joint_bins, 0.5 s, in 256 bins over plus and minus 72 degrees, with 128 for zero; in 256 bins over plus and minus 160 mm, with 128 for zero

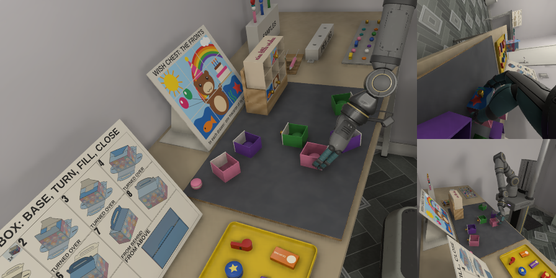R joints 17 39 50 132 16 -25 -94, 422 242 32, 54 -10 -84, 18 98 0, 55, tips 13 3 105, 17 71 105, 3 71 106. Torso joints 529. Base. Camera 311 948 677, 41 -68 -61, -91 -38 -19

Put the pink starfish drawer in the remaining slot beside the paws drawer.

128 128 128 128 128 128 128 113 128 129 128 128 125 128 128 126 128 128 128 128 128
